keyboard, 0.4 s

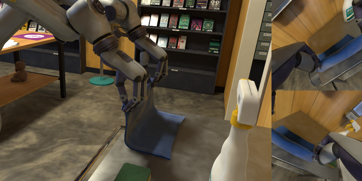R 0 267 588, 0 100 1, 92 0 -40, 0, tips 17 41 137, 23 58 138, 6 57 138, -12 53 134. L 68 266 780, 0 100 1, -94 0 35, 0, tips 17 -43 138, 23 -60 139, 5 -58 139, -12 -52 134. Camera 1248, 2 36 93, 100 -6 0

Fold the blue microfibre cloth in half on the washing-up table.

R> d46 f39 s11 L> d44 f39 s10
